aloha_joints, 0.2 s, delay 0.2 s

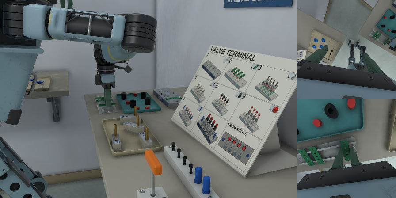R joints 107 38 -106 127 -106 77 -73, 349 -133 34, 0 0 -100, -25 -97 0, 21. L joints 10 127 45 121 -44 92 -129, 330 279 390, 0 0 -100, 0 -100 0, 110. Torso joints 440. Base. Camera -84 -1206 381, 48 83 -28, 87 -50 -1
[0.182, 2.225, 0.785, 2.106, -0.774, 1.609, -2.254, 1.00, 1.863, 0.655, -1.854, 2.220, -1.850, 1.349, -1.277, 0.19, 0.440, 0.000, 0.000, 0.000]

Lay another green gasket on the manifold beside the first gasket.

[0.178, 2.225, 0.783, 2.108, -0.776, 1.606, -2.254, 1.00, 1.941, 0.631, -1.793, 1.975, -1.682, 1.362, -1.519, 0.12, 0.442, 0.000, 0.000, 0.000]
